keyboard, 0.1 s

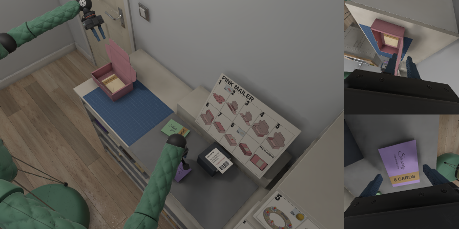R 19 1202 519, 0 100 0, -72 0 -69, 110. L -425 1056 1265, 39 75 -53, 75 8 65, 26. Base. Camera 1253, 0 83 56, 100 0 0

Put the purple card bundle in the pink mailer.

R> f8 s1
